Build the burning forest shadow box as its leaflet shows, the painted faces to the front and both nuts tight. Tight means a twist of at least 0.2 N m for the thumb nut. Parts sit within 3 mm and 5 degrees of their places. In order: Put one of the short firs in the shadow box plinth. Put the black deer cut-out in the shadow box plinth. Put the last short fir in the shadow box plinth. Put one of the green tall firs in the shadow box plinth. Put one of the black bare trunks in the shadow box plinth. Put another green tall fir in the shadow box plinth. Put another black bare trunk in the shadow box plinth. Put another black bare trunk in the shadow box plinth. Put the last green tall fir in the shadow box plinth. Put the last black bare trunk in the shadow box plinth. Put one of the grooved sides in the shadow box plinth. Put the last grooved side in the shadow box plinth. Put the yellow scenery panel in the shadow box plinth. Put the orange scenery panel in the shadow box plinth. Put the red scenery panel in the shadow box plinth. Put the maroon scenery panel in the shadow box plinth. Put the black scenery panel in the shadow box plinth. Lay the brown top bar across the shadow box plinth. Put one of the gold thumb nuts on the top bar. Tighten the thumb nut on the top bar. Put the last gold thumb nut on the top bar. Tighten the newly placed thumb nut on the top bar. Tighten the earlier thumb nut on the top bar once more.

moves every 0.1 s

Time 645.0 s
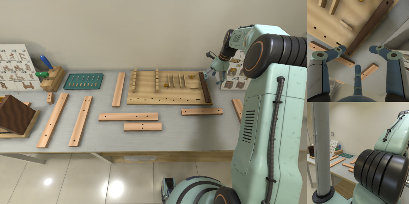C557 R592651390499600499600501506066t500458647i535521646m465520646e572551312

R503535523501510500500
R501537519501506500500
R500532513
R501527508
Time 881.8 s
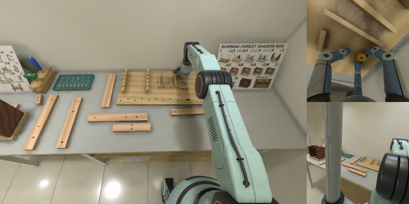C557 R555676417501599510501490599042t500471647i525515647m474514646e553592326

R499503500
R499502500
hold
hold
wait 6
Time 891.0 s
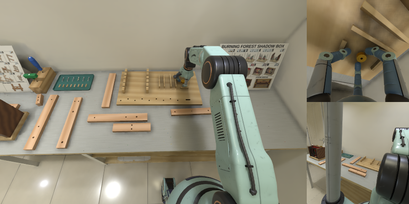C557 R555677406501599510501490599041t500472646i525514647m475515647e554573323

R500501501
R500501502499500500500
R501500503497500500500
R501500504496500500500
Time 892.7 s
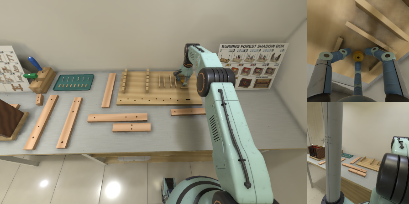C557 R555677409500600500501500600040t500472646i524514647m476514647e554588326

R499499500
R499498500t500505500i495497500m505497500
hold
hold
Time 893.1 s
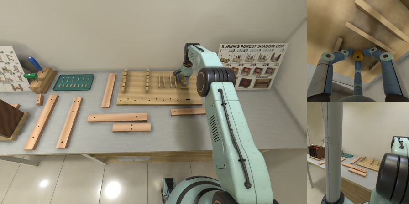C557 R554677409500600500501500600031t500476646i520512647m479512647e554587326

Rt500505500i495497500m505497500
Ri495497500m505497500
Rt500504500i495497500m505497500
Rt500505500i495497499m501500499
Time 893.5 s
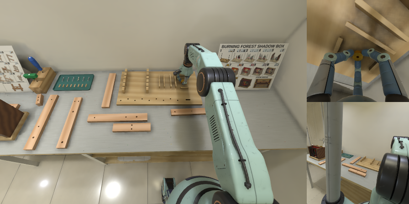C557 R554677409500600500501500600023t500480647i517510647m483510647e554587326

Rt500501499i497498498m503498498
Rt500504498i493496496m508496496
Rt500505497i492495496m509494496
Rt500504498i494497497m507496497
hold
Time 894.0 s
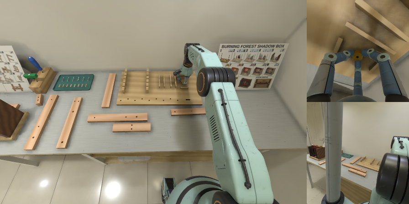C557 R554677409500600500501500600021t500481646i516509646m484509646e554587326

Rt500505498
hold
Ri494496497
hold
hold
Ri493496497
Rt500506498m507496497
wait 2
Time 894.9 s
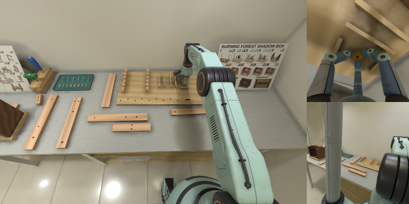C557 R554677409500600500501500600021t500481646i516509646m484509646e554587326

R500498500m507495497
R500496500
R500493500i492495497
R500492500t500506497
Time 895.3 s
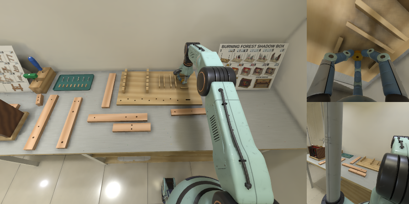C557 R554675409500600500501500600021t500481646i516509646m484509646e554586326

R500490499i492495496
R500488499
R501485499
R501484497
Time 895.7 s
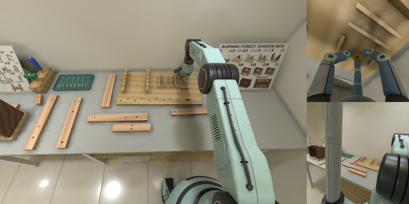C557 R555670409500600500500500600021t500481646i515509646m484509647e554582325

R501476496
R501469493
R497464489499502500500
R491465484499504500500
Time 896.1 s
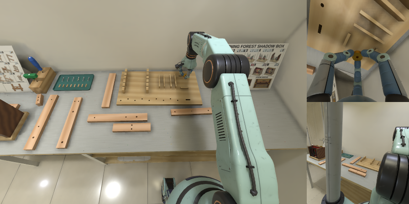C557 R554658406500600500502500600021t500481646i515509646m484509647e554570322

R482469476500508500500
R476475469500512500500
R473480466499514500500
R473483466499514500500
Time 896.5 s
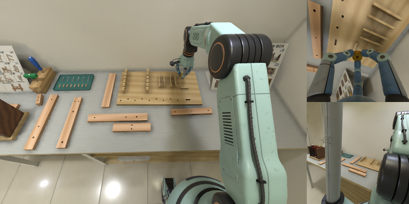C557 R545647394500600501518499598021t500481646i515509646m484509647e549550313

R473483465499514500500
R474482463499515500500
R473481463499515500500t500507497i494495496
R470481464499515500500
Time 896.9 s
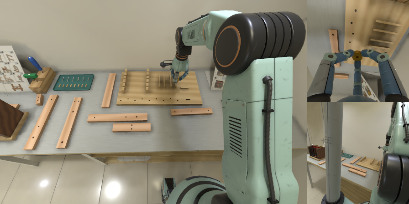C557 R535640380500600501536499593021t500481646i515509646m484509647e544535302

R470482464499514500500
R472482464499514500500
R473482465499515501500
R473483465499515501500
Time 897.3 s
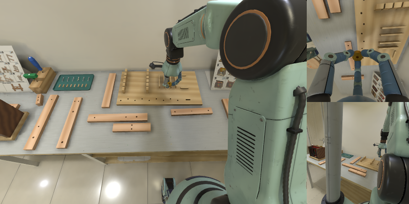C557 R522632364500600500556500583021t500481646i516509646m484509647e540524290

R475485465499514500500
R476487464500514500500
R475486465500514500500
R474485465499514500500
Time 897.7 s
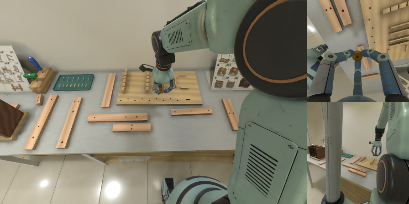C557 R510625347500600501574499567021t500481646i516509646m484509646e538517278

R474487468499514500500
R476489472499512501500
R482490478499509501500
R488492485499506500500
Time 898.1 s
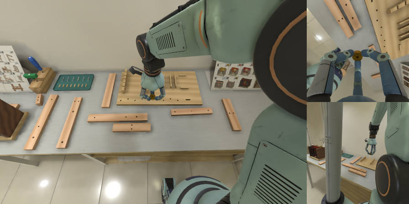C557 R500620335500600500585500553021t500481646i516509646m484509646e538513270

R494495492
R498499498500501500500
hold
hold
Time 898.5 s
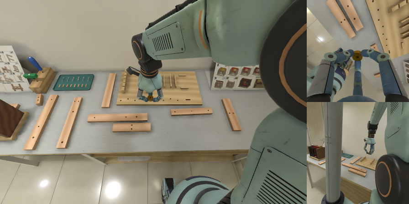C557 R498619333500600500586500550021t500481646i516509646m484509646e537513268

hold
hold
Ri494495497m507494496 B500502500
B500504500
B500505500
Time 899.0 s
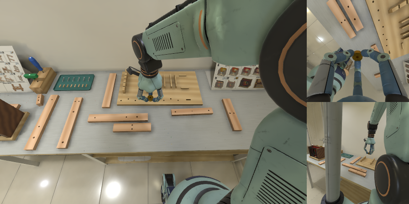C557 R498619333500600500586500550021t500481646i516509646m484509646e537513269

B499506500
B499508500
B499510500
B499511500
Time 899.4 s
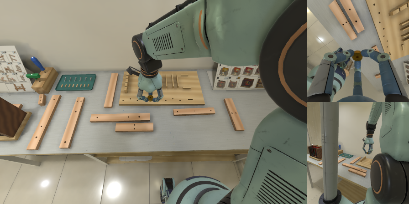C557 R498619333500600500586500550021t500481646i516509646m484509646e538513269

B499512500
B499513500
B499515500
B499517500
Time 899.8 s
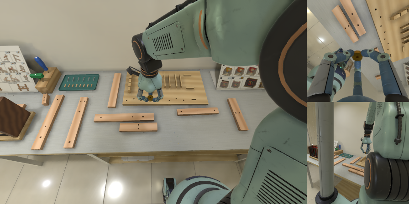C557 R498619333500600500586500550021t500481646i516509646m484509646e538513269

B499518500
B499519500
B498520500
Ri495495498 B498522500
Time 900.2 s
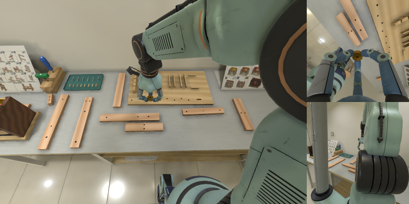C557 R498619333500600500586500550021t500481646i516509646m484509646e537513268

B498523500
B498524500
B498525500
B498527500
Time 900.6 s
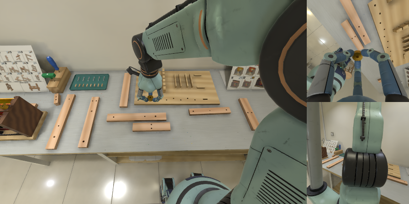C557 R498619333500600500586500550021t500481646i516508647m484509646e537513268

B498528500
B498529500
B498529500
B498530499
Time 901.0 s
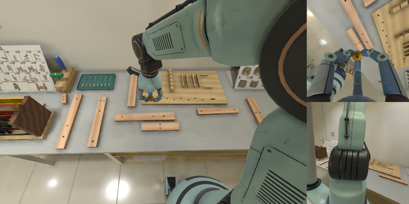C557 R498619333500600500586500550021t500481646i516508647m484509646e539513269

B498532499
B497533500
B497533500
B497534500
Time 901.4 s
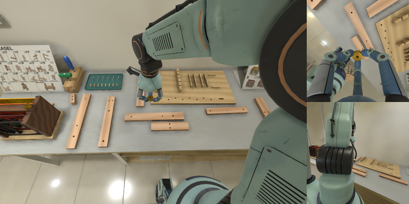C557 R498619333500600500586500550021t500481646i516508647m484509646e539513269

B498535500
B498537500
B497537500
B497537500
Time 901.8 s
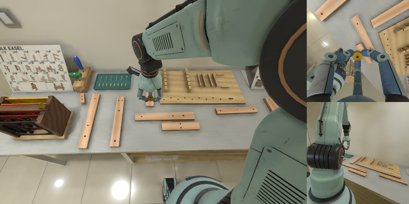C557 R498619333500600500586500550021t500481646i516508647m484509646e540513268

B497537500
B497539500
B497540500
B497539500
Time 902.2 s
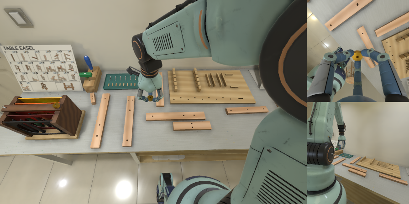C557 R498619333500600500586500550021t500481646i516508647m484509646e540513269

B497540500
B497540500
B497540500
B497541500
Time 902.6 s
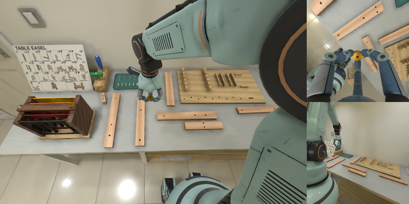C557 R498619333500600500586500550021t500481646i516508647m484509646e537513268

B497541500
B497542499
B497542499
Rt500508497i493495497m506495497 B496542500
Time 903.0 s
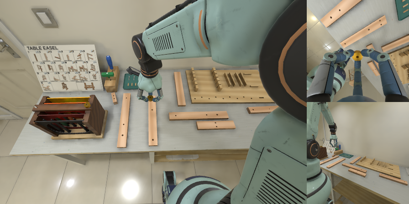C557 R498619333500600500586500550021t500481646i516508647m484509646e540513269

B496541500
B497540500
B497540500
B497541500
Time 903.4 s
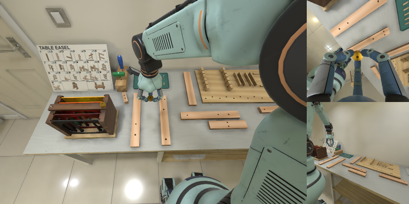C557 R498619333500600500586500550021t500481646i516508647m484509646e539513268

B497541500
B497540500
B497540500
B497539500
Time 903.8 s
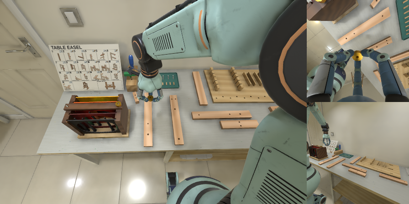C557 R498619333500600500586500550021t500481646i516508647m484509646e539513269

B497539500
B497539500
B497539500
B497538500
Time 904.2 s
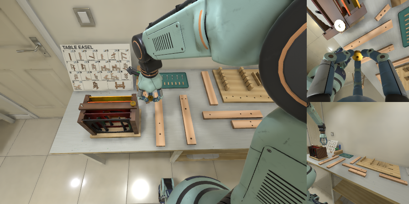C557 R498619333500600500586500550021t500481646i516508647m484509646e540513269

B497537500
B497536500
B498535499
B498535499
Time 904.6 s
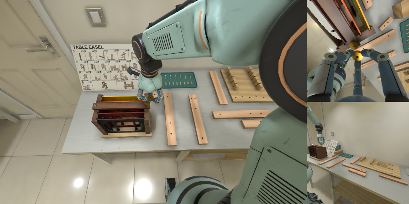C557 R498619333500600500586500550021t500481646i516508647m484509646e539513269

B497534500
B497533500
B498532500
B498531500
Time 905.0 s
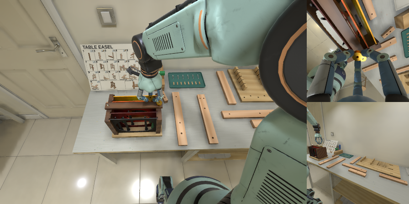C557 R498619333500600500586500550021t500481646i516508647m484509646e539513269

B498530500
B498529500
B498528500
B498527500
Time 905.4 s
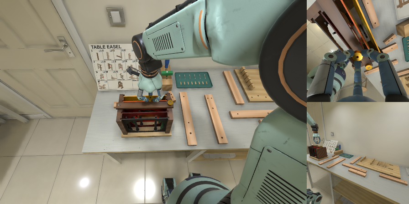C557 R498619333500600500586500550021t500481646i516509647m484509646e539513269

B498525500
B498524500
B498524500
B498522500
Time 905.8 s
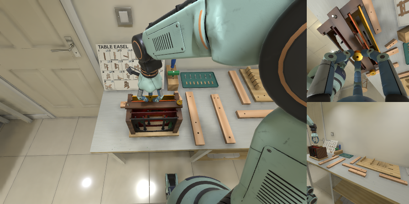C557 R498619333500600500586500550021t500481646i516508647m484509646e539513269

B498520500
B498519500
B499518500
B499517500
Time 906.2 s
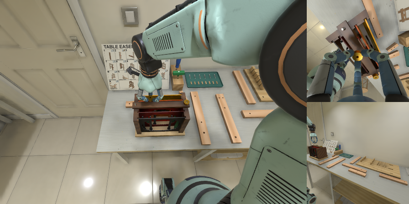C557 R498619333500600500586500550021t500481646i516509647m484509646e537513269

B499516500
B499514500
B499512500
B499511500
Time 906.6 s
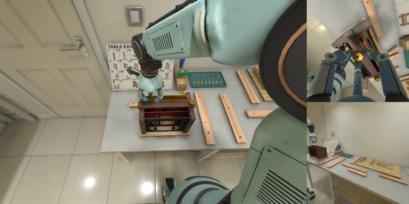C557 R498619333500600500586500550021t500481646i516509647m484509646e538513269

B499510500
B499508500
B500507500
B500505500
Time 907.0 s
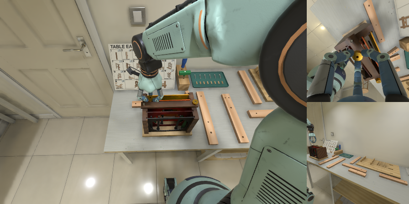C557 R498619333500600500586500550021t500481646i516508647m484509646e538513269

B500504500
hold
hold
hold
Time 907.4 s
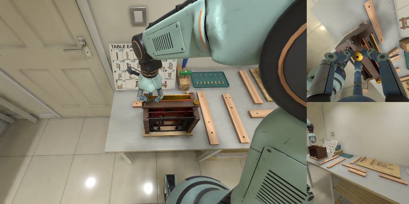C557 R498619333500600500586500550021t500481646i516509647m484509646e537513269

hold
hold
hold
hold
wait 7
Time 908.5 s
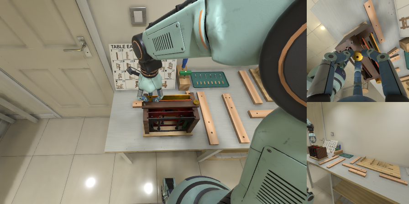C557 R498619333500600500586500550021t500481646i516509647m484509646e537513269

R498500500
R497500499
R495502499
R493503499
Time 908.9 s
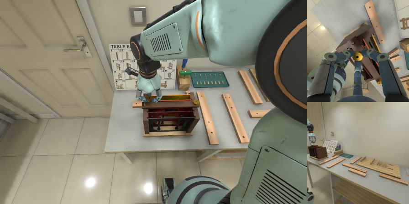C557 R497619333500600500586500550021t500481646i516509647m484509646e537513269

R491503499
R490503499
R490504499
R491505499
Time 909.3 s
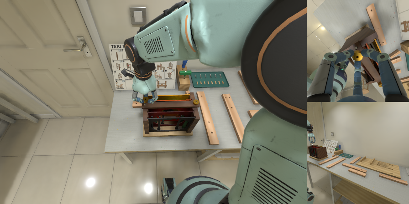C557 R492621332500600500586500550021t500481646i516509647m484509646e535514270

R494506499
R498507499
R500506499500500501500
R500504499
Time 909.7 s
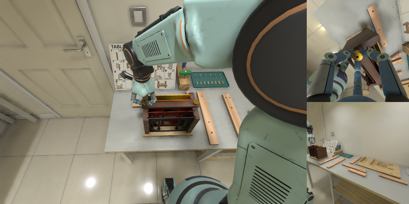C557 R491624332500600500586500550021t500481646i516509647m484509646e533515271

hold
hold
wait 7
R500501500
R500502500
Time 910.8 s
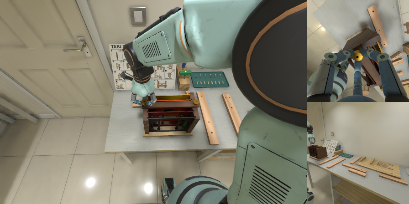C557 R491624332500600500586500550021t500481646i516509647m484509646e533515271

R501502501
R501502501
R500502501
hold
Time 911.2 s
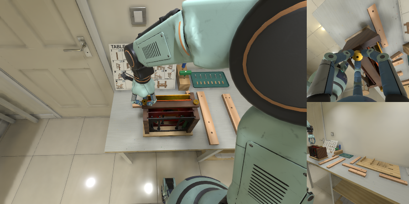C557 R491625332500600500586500550021t500481646i516508647m484509646e533515272

R500502500
hold
R501502500
R500502500
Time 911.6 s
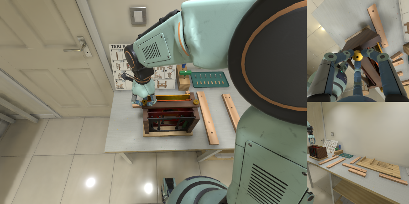C557 R491626332500600500586500550021t500481646i516508647m484509646e533515272

R500503500
hold
R500501500
R500501500
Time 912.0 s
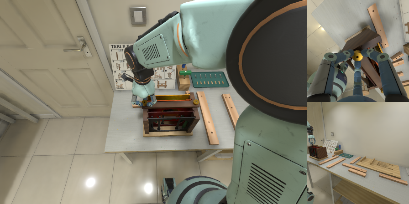C557 R491627332500600500586500550021t500481646i516508647m484509646e533515273

hold
R500501500
hold
R500501500
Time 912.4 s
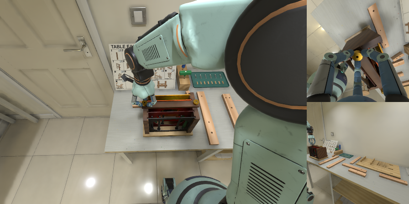C557 R491627332500600500586500550021t500480646i516508647m483509647e533516273

hold
hold
hold
hold
hold
hold
hold
R500499501i494494497m506496498
hold
hold
hold
Rt500506498i492496496m509496496
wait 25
R500500500500501500500
R500500500500507500500
R500500500500513500500
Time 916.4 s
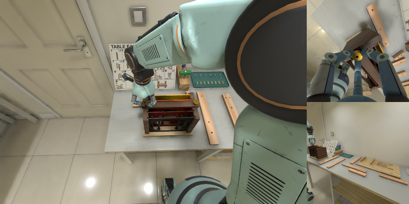C557 R491627332500600500590500544021t500480647i515508647m484509647e533516273

R500500501500515500500
R500500501500515500500
R500500500500516500500
R500500501500516500500
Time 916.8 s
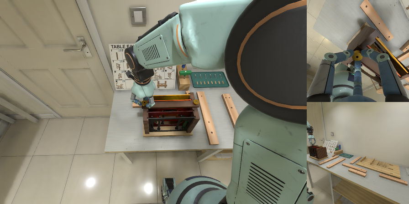C557 R491627332500600500598500522021t500480647i515508647m484509647e533516273

R500500501500515500500
R500500501500515500500
R500500501500516500500
R500499501500516500500
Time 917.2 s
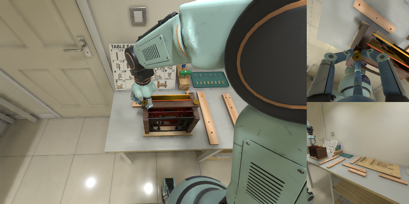C557 R491627332500600500600500499021t500480647i515508646m484509647e533516273

R500499501500515500500
R500500501501515500500i492496496m508494495
R500500501501515500500
R500499501500515500500
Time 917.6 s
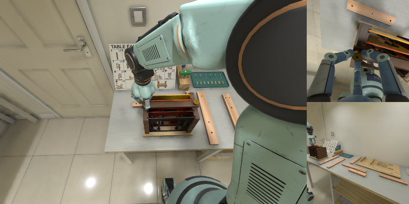C557 R491627332500600500598501479021t500480647i515509646m483509647e533515273

R500499501500514500500
R500500501500508500500
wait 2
R500500500t500504498i495496497m506497497
Rt500501499i499499499m502499499
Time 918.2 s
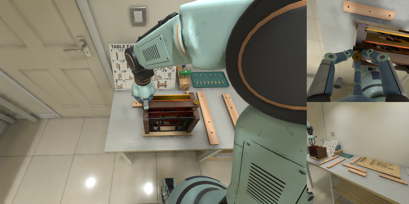C557 R491627332500600500594501467022t500480646i515509646m483509647e533515273

Rt500499500i501501500m499501500
Rt500497500i503502500m497502500
Rt500497500
Rt500497500m498501500
Rt500499500i503501500
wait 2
